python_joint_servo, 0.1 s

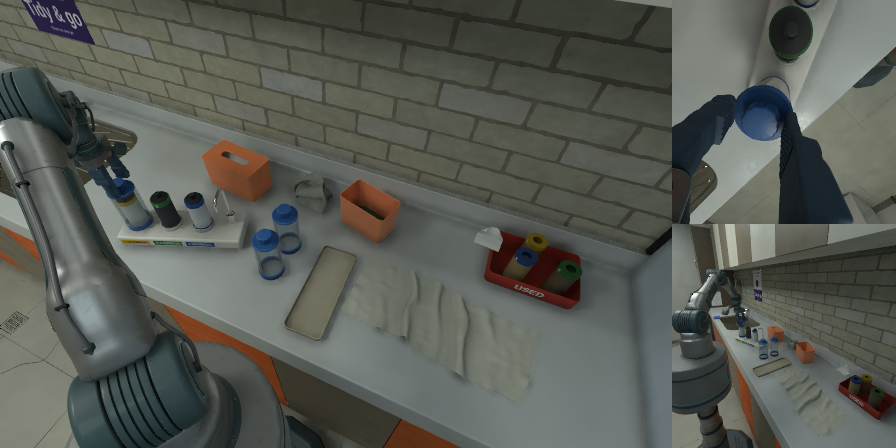R joints -64 53 70 0 57 -58, 332 622 206, 0 0 -100, -84 -54 0, 56. Torso joints 391. Base. Camera 49 -263 901, 56 33 -76, 53 -85 1
arm.servo_j([-1.120, 0.931, 1.214, 0.000, 0.989, -1.018])
arm.gripper.move(0.056)
torso.move(0.391)
base.move(0.000, 0.000, 0.000)

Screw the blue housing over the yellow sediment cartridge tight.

arm.servo_j([-1.107, 0.926, 1.223, -0.001, 0.987, -1.398])
